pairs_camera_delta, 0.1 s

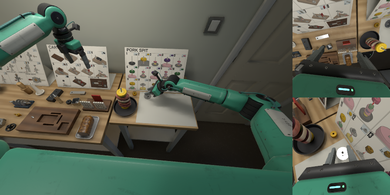R 11 -42 753, -64 19 75, 44 -71 55, 36. L -358 -182 575, 0 62 78, 91 32 -25, 110. Base. Head 5 52. Camera 622, 0 -62 -79

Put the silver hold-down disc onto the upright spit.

R: position x=-1 y=+6 z=+9 | L: position x=+0 y=+0 z=+0 | base forward=+0 left=+0 turn_left=+0.0
